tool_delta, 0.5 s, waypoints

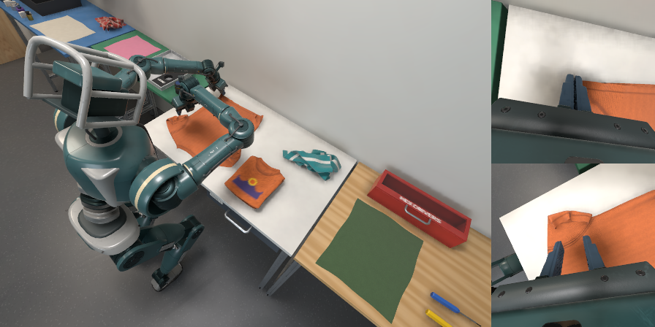R -216 785 878, -27 91 32, 78 1 63, 34. L -47 856 1132, 33 88 33, 74 -2 -68, 2. Base. Camera 1690, 7 80 60, 100 -9 0

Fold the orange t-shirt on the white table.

R526462541510510477500 L500500500500500500499
